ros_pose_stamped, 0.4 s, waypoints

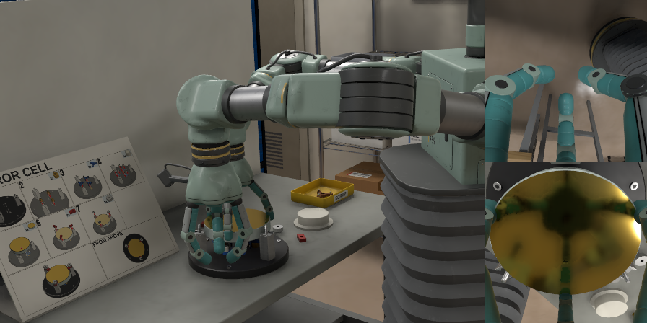R 510 -189 90, 0 0 -100, -21 -98 0, 141, tips 0 -78 147, 66 37 147, -71 40 146. L 534 263 210, 0 0 -100, 0 -100 0, 29, tips 0 23 146, 20 -11 147, -19 -11 147. Base. Camera 491 1294 647, 0 -96 -27, -100 2 -6
right_pose: {position: {x: 0.5098, y: -0.1895, z: 0.0899}, orientation: {x: -0.994, y: 0.107, z: 0.000, w: 0.000}}
right_gripper: {position: 0.1412}
right_thumb: {thumb_x: 0.0000, thumb_y: -0.0780, thumb_z: 0.1475}
right_index: {index_x: 0.0663, index_y: 0.0372, index_z: 0.1471}
right_middle: {middle_x: -0.0712, middle_y: 0.0400, middle_z: 0.1456}
left_pose: {position: {x: 0.5340, y: 0.2631, z: 0.2102}, orientation: {x: 1.000, y: 0.000, z: -0.001, w: 0.001}}
left_gripper: {position: 0.0293}
left_thumb: {thumb_x: 0.0000, thumb_y: 0.0230, thumb_z: 0.1463}
left_index: {index_x: 0.0196, index_y: -0.0111, index_z: 0.1468}
left_middle: {middle_x: -0.0193, middle_y: -0.0113, middle_z: 0.1467}
base: {forward: 0.0000, left: 0.0000, turn_left: 0.000}

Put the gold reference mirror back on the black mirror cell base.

right_pose: {position: {x: 0.5091, y: -0.1890, z: 0.0728}, orientation: {x: -0.994, y: 0.107, z: 0.000, w: 0.000}}
right_gripper: {position: 0.1263}
right_thumb: {thumb_x: 0.0000, thumb_y: -0.0550, thumb_z: 0.1515}
right_index: {index_x: 0.0353, index_y: 0.0151, index_z: 0.1501}
right_middle: {middle_x: -0.0442, middle_y: 0.0230, middle_z: 0.1516}
left_pose: {position: {x: 0.5337, y: 0.2633, z: 0.2103}, orientation: {x: 1.000, y: 0.000, z: -0.001, w: 0.001}}
left_gripper: {position: 0.0296}
left_thumb: {thumb_x: 0.0000, thumb_y: 0.0232, thumb_z: 0.1464}
left_index: {index_x: 0.0200, index_y: -0.0112, index_z: 0.1469}
left_middle: {middle_x: -0.0197, middle_y: -0.0114, middle_z: 0.1468}
base: {forward: -0.0001, left: -0.0001, turn_left: 0.000}
